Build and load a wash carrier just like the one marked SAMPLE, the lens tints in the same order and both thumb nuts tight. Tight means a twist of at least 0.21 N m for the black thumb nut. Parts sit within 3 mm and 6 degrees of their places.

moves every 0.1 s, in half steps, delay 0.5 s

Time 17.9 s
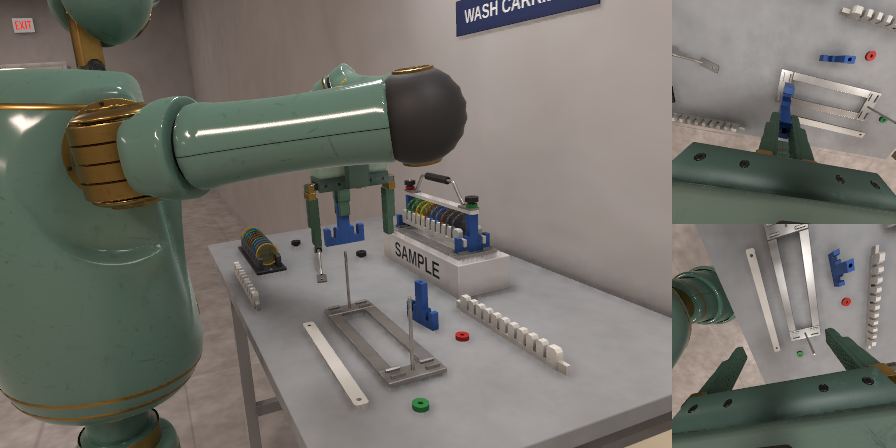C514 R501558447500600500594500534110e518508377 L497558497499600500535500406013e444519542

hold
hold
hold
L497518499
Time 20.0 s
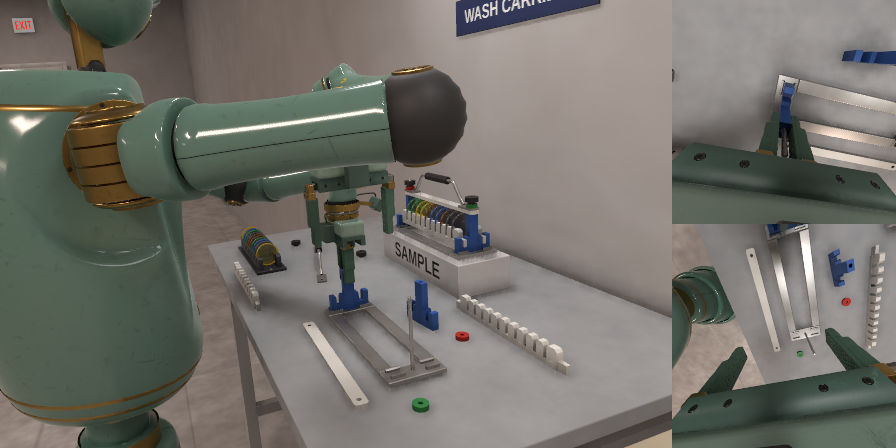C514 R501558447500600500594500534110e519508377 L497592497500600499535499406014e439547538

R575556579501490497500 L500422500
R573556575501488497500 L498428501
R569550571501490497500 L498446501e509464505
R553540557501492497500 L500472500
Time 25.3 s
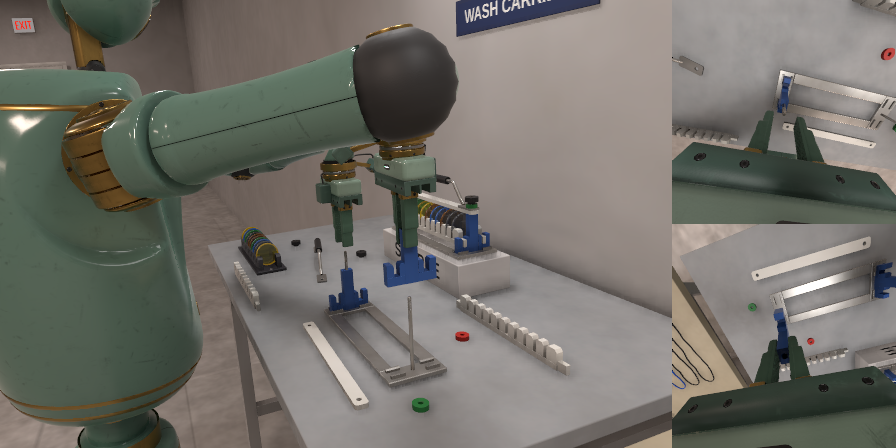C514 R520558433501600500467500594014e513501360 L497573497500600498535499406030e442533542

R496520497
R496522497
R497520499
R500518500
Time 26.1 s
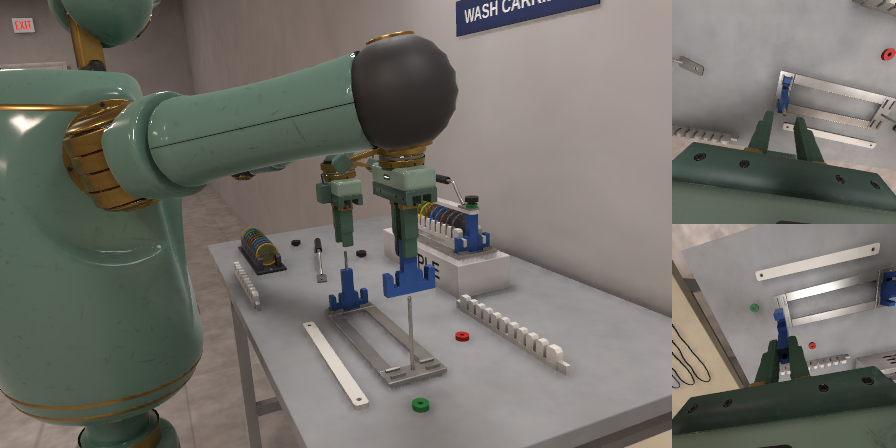C514 R520562431500600500465500594014e513502359 L497573497500600499535499406030e442533542

R500518500
R500540500
R500558500
R500566500e504524503
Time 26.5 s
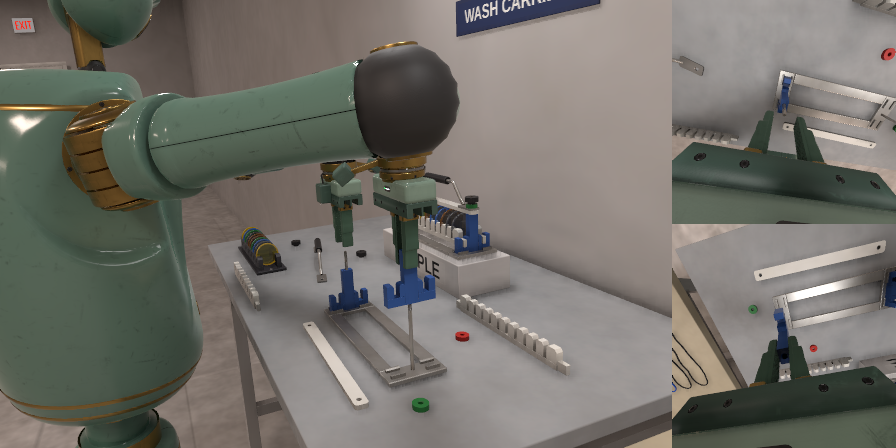C514 R520565431500600500465500594014e513504360 L497573497500600499535499406030e442533542

R500572500e504526509
R500570500
R502560499
R502548499
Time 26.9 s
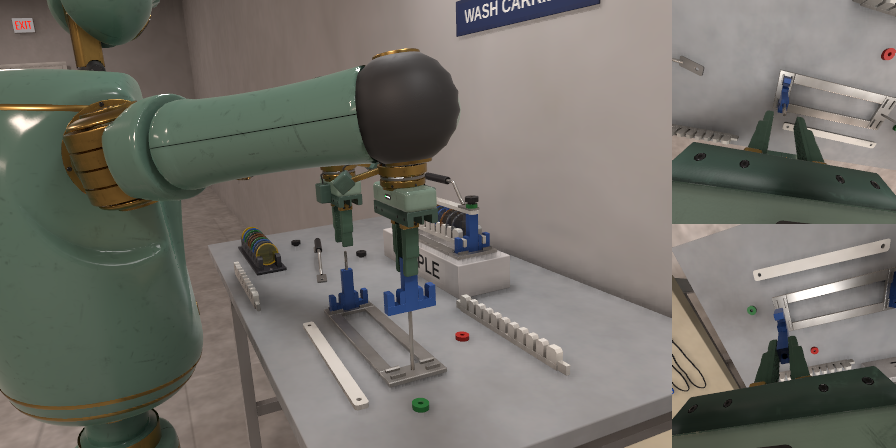C514 R520569432500600500465500594014e513506360 L497573497500600499535499406030e442532542

R502536499
R502528499
R502514499
hold
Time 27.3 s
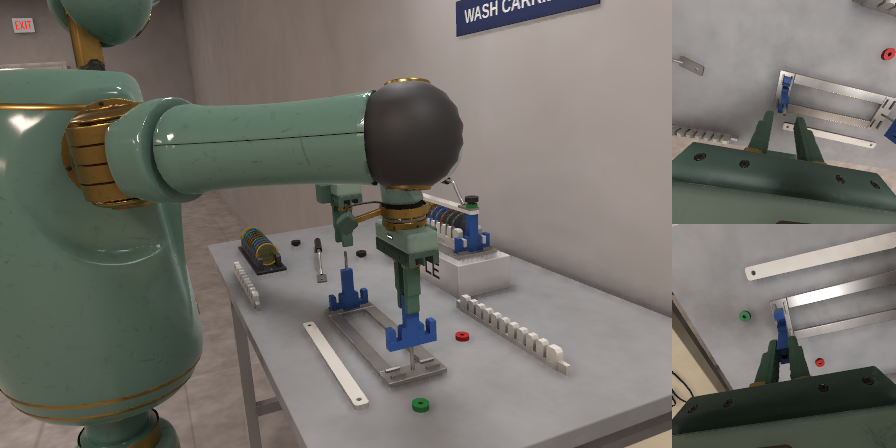C514 R519584432500600500465500594014e514512361 L497573497500600499535499406030e442532542

hold
R502504499500500500516 L487494509500510500510
R502500499 L470488521500524500500
R502482499 L448496539500540500500
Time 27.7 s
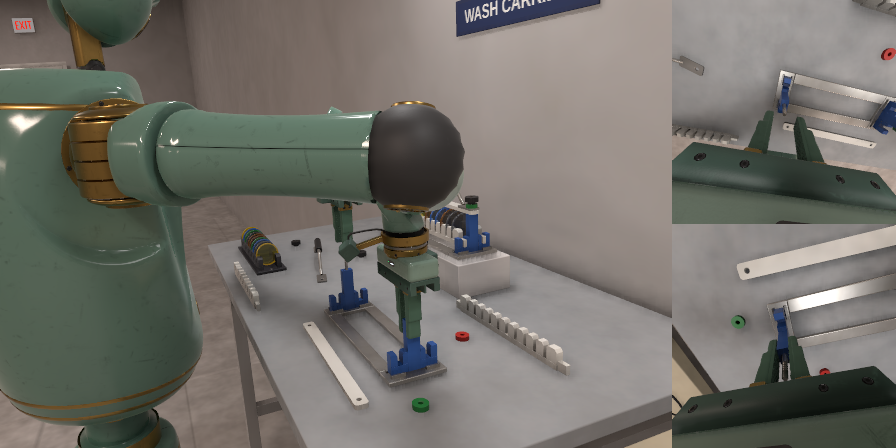C514 R519593431500600500465500593014e514516362 L497573497500600499535499406030e442532542

R498458501500504500500 L429510551500552500500e440526554
R496448500497522504500 L416520560500560500500e425540555
R496450500497542508500 L410526562501562502500e414544552
R496450500498554510500 L410530562503564501500
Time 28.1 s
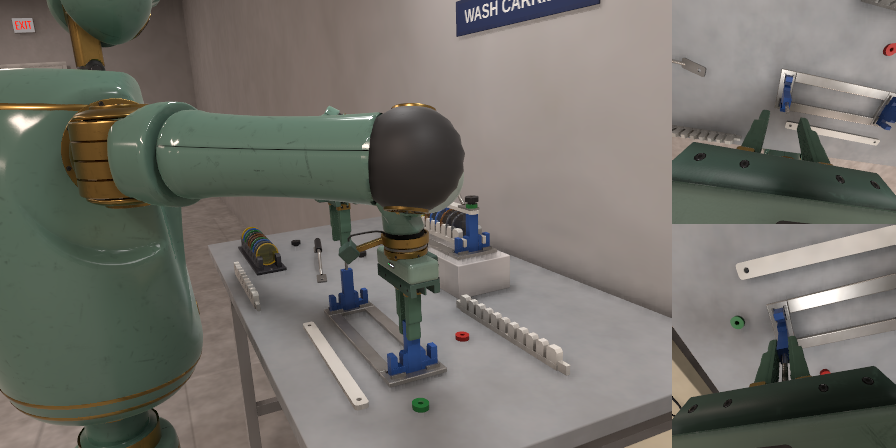C514 R519594431500600500465500594027e515516362 L495572498500600499530499405039e441532543

R493446499499560512500 L412534561503564501500
R491444500501562511500 L410534562501564502500e393542531
R491446500501562511500 L410534562501564502500e388542522
R491446500503560510500 L411534564500564500500e382536514
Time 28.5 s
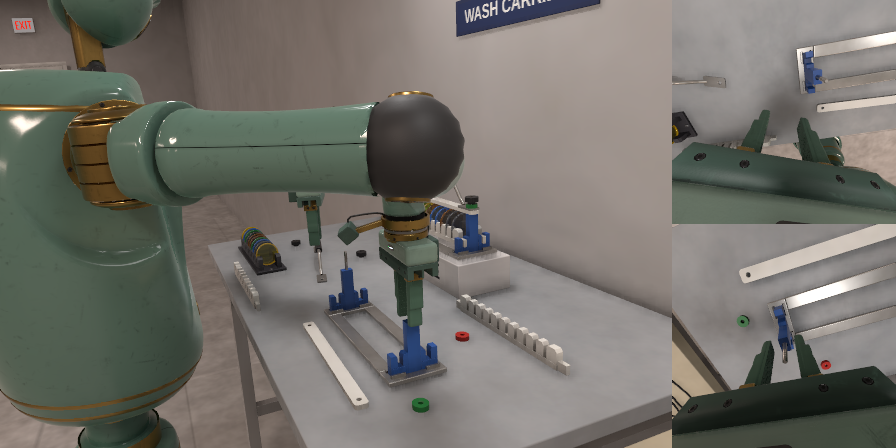C514 R519585431499600499475500597030e514514362 L480574509501600499492499400040e429537553

R492446502504560509500 L413534563501564502500e380530506
R489446501505560511500 L416532560503562501500
R487448500505560511500 L422530554503556501500
R487448502506560508500 L438522542501544502500
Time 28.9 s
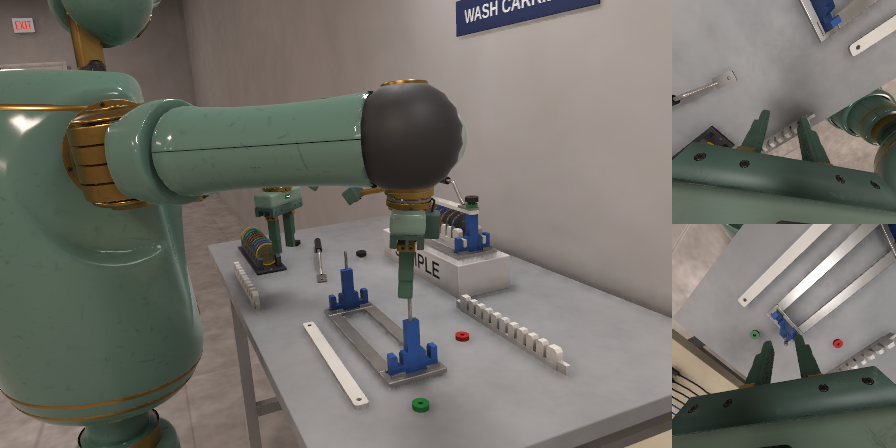C514 R518574431491600502519500598030e513511360 L461581522500600499447500415040e408546562

R487448502506562508500 L457516530501530502500e441506489
R485448501508562507500 L477508516500516500500e469506491
R484450499510560506500e483488475
R482452500509556505500 L498500501
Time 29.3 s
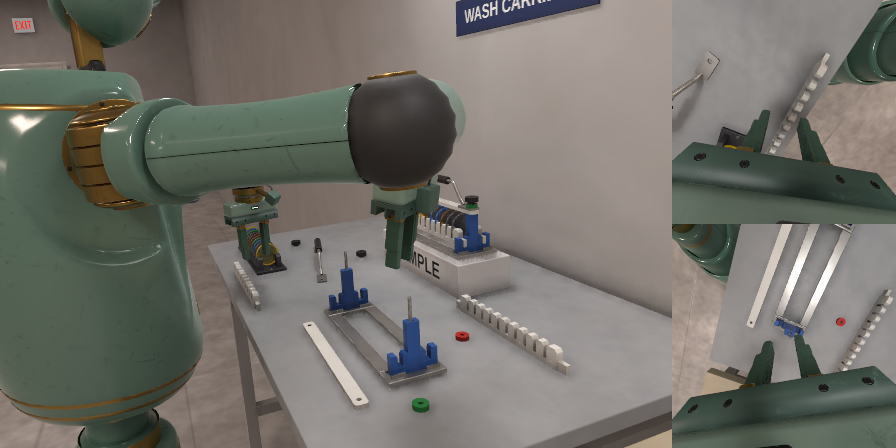C514 R516563432487599510560500580030e511509355 L443588535501600500415500447040e382553563

R482458500508552503500
R485468501506542504500
R488478499505528502500
R495488498503514501500
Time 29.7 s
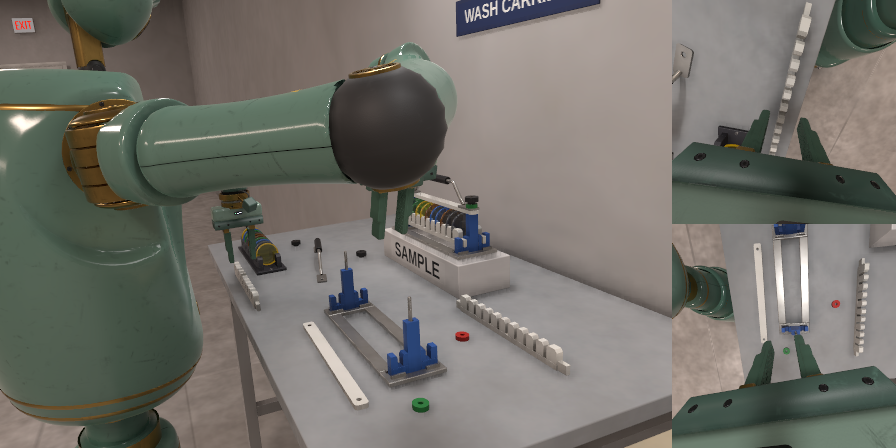C514 R514552432490597521590500545030e509508350 L436591540500600499406500465040e369554561

hold
hold
hold
L500520500
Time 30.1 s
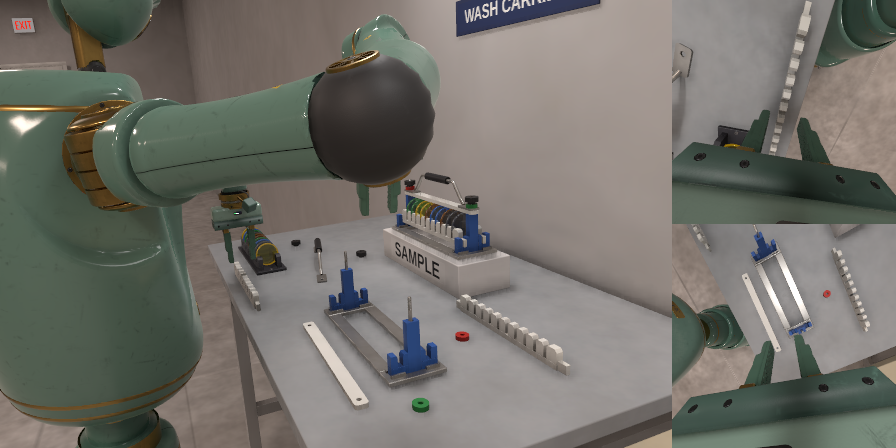C514 R510544432496596529599500511030e506506346 L436591540500600499406500465040e369554561

L502540499
L501552497
L501552497
L499546498e490536467
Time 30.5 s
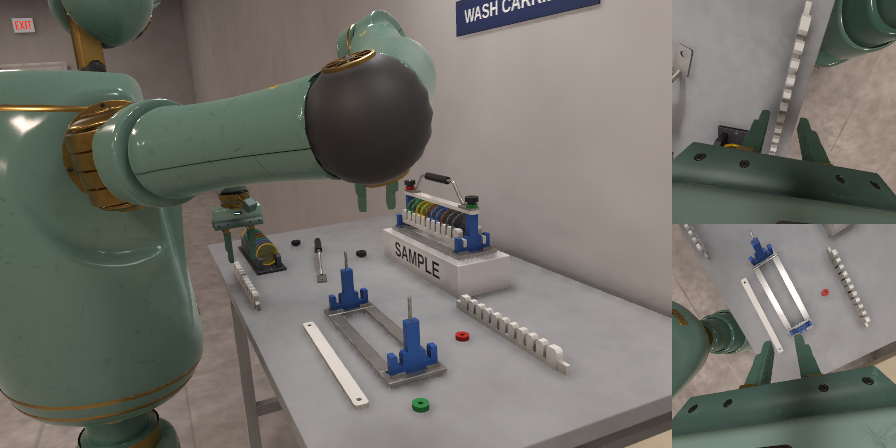C514 R510543432498596530600500507030e505506345 L436591540500600499407500465040e369554561

L499536498502500499500e492530470
L498520501
hold
L500500500
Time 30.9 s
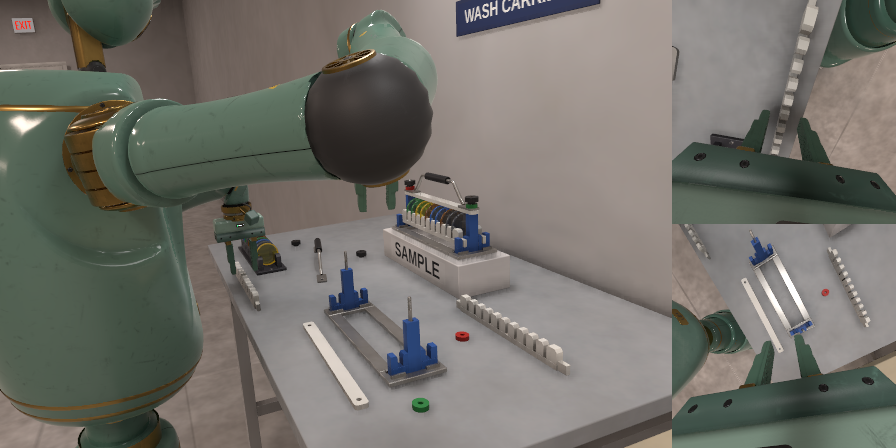C514 R510543432497596529600500508030e505506345 L436600540500600499407500465040e367559557

L500500500500500500468
hold
hold
hold
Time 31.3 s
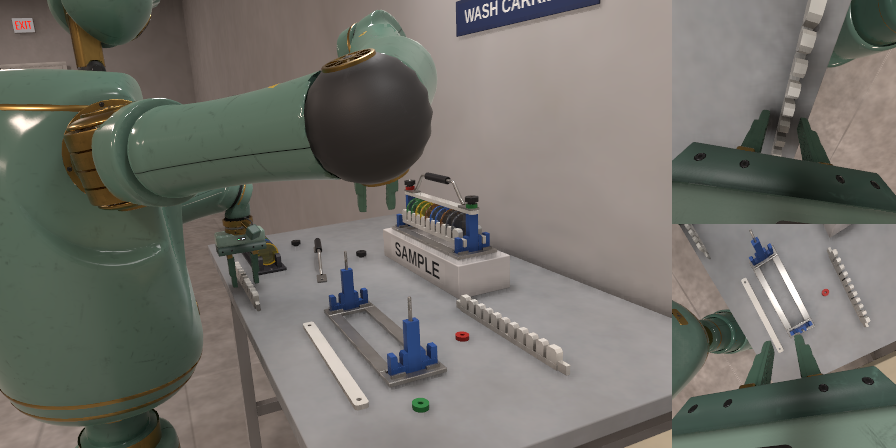C514 R510543432497596529600500508030e505506345 L436606540500600500406500465040e366565552

L499496498
L499478498500500500496
L500458500
L500452500
L500456500
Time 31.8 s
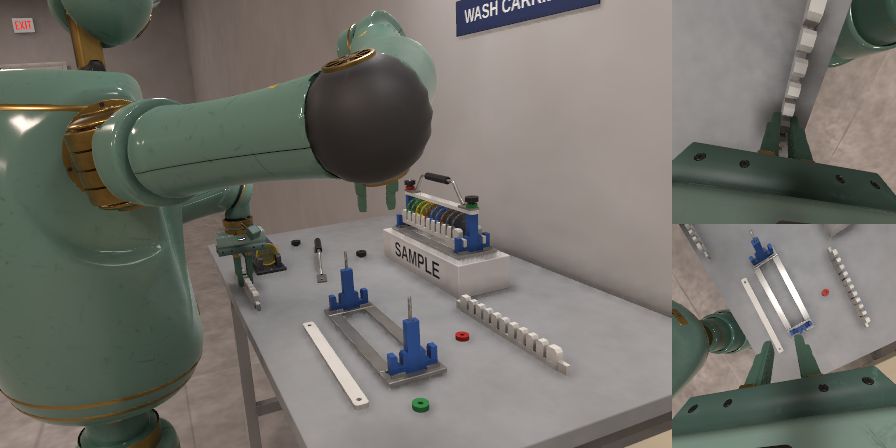C514 R510543432497596529600500508030e505506345 L436606540500600500406500465011e366565552

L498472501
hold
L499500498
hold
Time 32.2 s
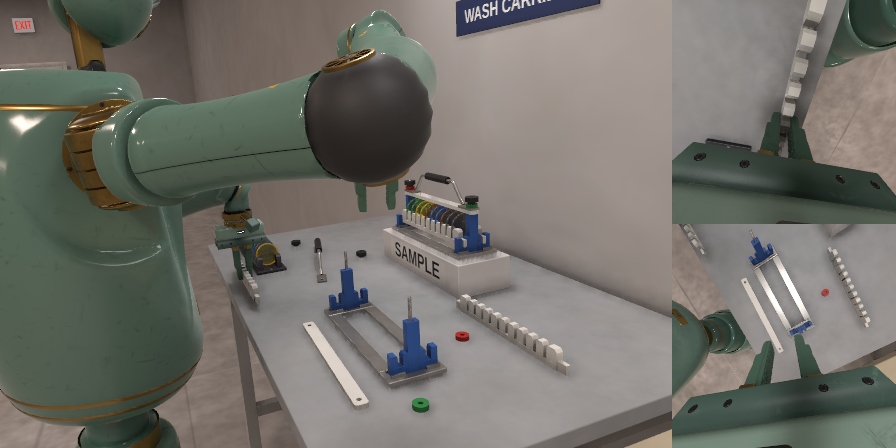C514 R510543432497596529600500508030e505506345 L436601540500600500406500465011e367562555

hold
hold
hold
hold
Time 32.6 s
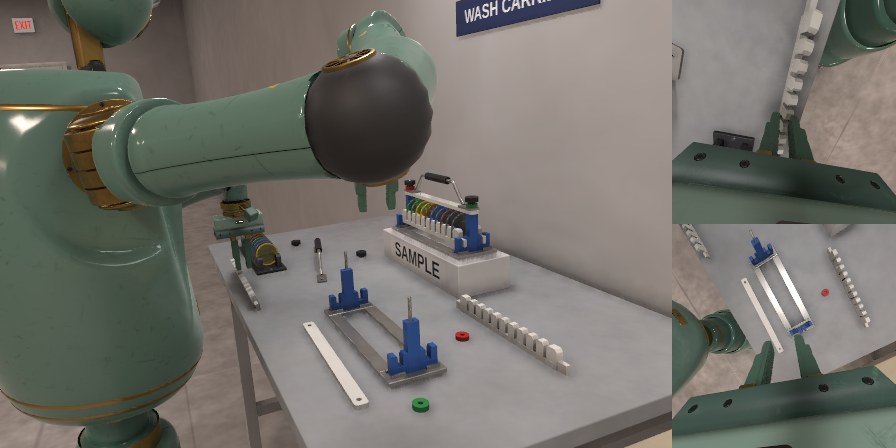C514 R510543432497596529600500508030e505506345 L436596540500600500406500465013e368558559

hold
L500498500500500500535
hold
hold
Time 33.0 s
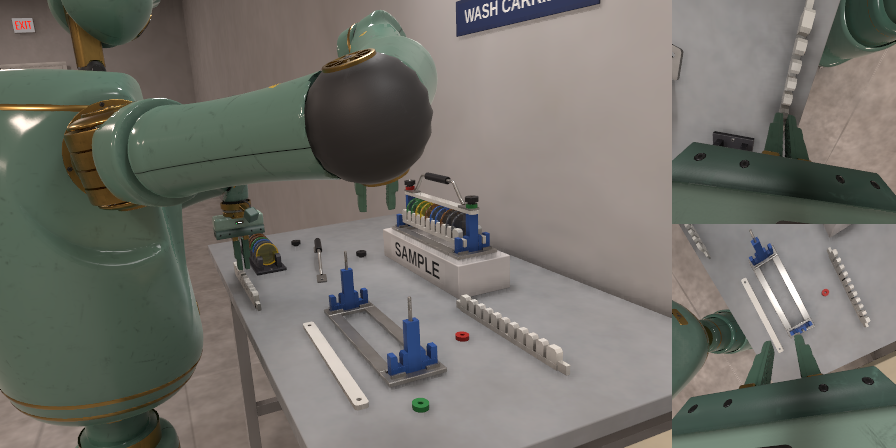C514 R510543432497596529600500508030e505506345 L436596540500600500406500465005e368558558

hold
L498502501
L500514500e498516487
L500526500e496526479
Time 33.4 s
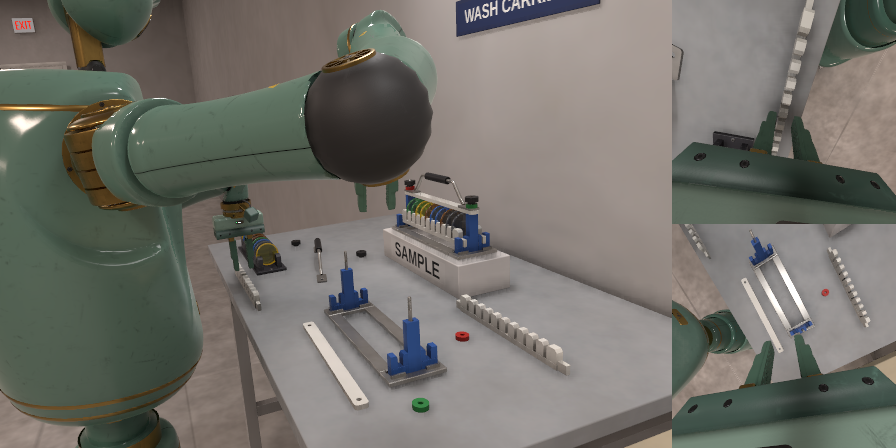C514 R510543432497596529600500508030e505506345 L436596540500600500406500465037e368558559

L499532498e493528477
L499534498
L500532500
L498524501500498500500
L498512501
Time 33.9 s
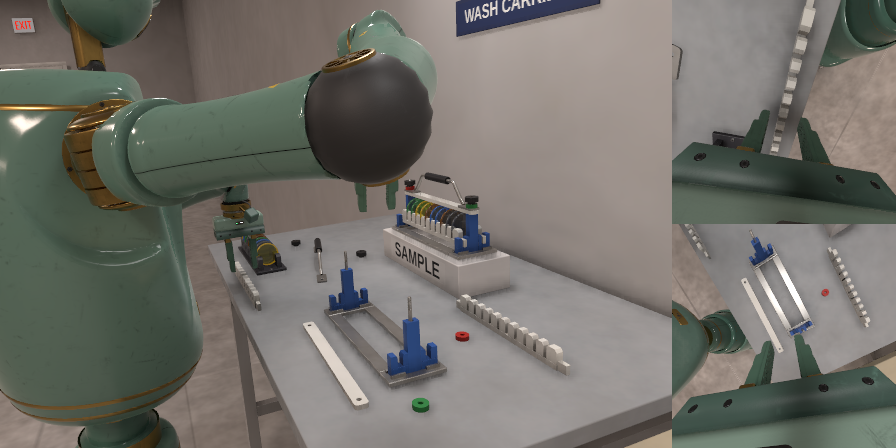C514 R510543432497596529600500508030e505506345 L436597540500600500407500465040e368559558

hold
hold
L500498500500500500468
hold
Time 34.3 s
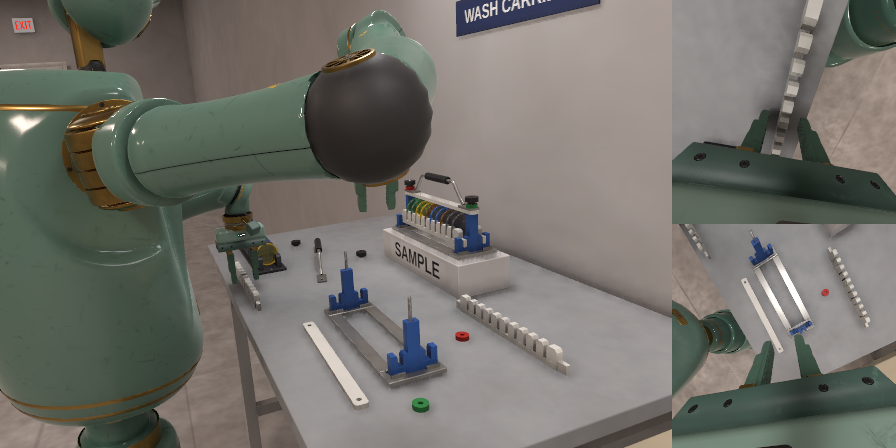C514 R510543432497596529600500508030e505506345 L436605540500600500406500465040e366564553

L500500500
hold
L500496500
L500476500500500500496
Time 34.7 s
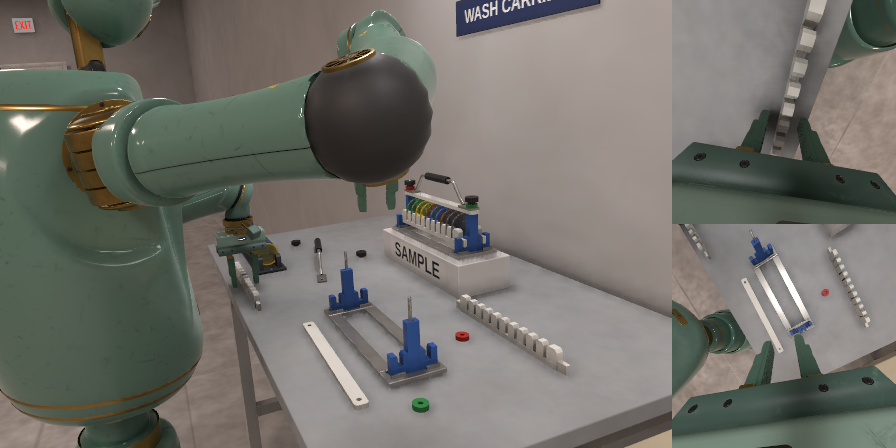C514 R510543432497596529600500508030e505506345 L436606540500600500407500464040e366565552

L500458500
L500452500
L499458498e511476522
L499474498e505488511
hold
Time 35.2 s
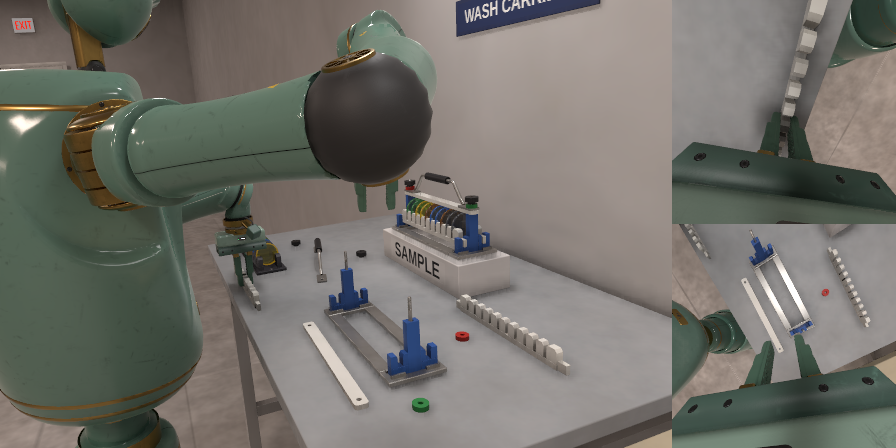C514 R510543432497596529600500508030e505506345 L436606540500600499407500464011e366565552

hold
L501498497
L514492484
L531484464
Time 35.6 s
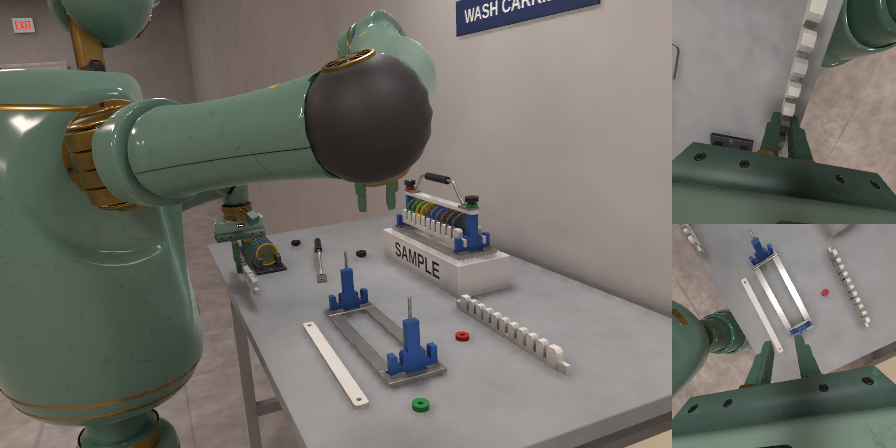C514 R510543432497596529600500508030e505506345 L436597540500600500407500464011e368559558

L552478438
L569472419
L578466410499502498500
L581464406
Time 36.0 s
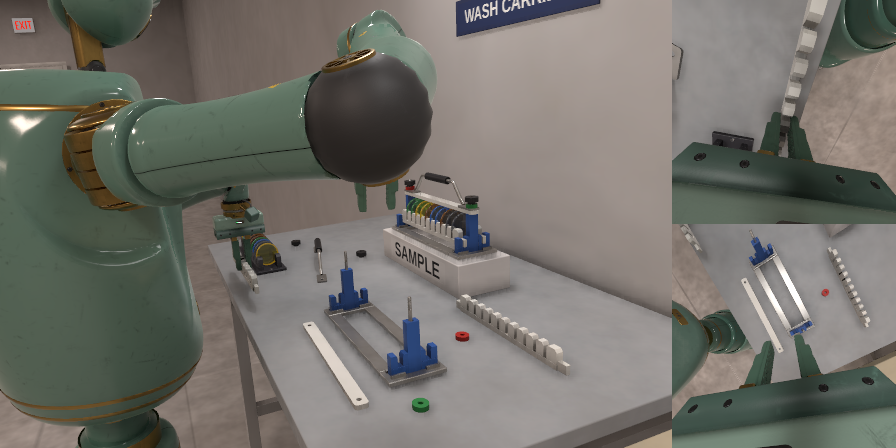C514 R510543432497596529600500508030e505506345 L436596540500600499407500464011e368559558

L579464403e636464482
L579464403e632458470
L582466404e624464454
L582466404e616470438
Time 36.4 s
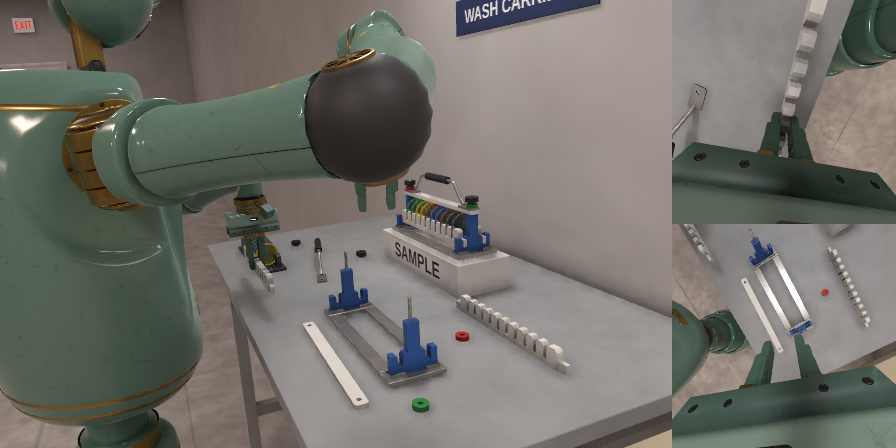C514 R510543432497596529600500508030e505506345 L449592526499600500407499464011e385558560

L582464404e606472425
L581464402499502498500e595472417
L581464402e587472410
L579466403e575472405
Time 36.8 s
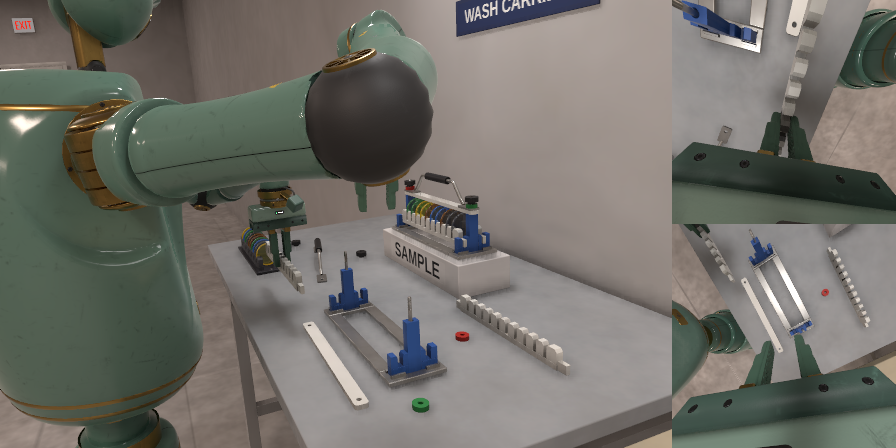C514 R510543432497596529600500508030e505506345 L466585506500600500407500464011e414551556

L578466405498500496500e565472401
L573468413e553466404
L555474430e539466425
L539482452e523474448
